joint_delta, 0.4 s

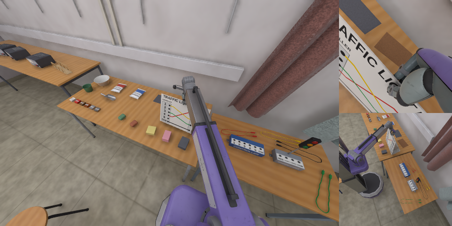R joints -29 97 197 -7 -79 23, 678 353 300, -31 -4 -95, 94 11 -31, 0, tips 15 42 122, 21 55 121, 4 52 123, -12 50 118, -27 50 106. Torso joints 709. Base. Head 23 49. Camera 29 203 926, 61 26 -75, 39 -92 0

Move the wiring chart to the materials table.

R501497500501505501500t500532482i499484494m501483489r500498499l500500500 B500500500 E500500
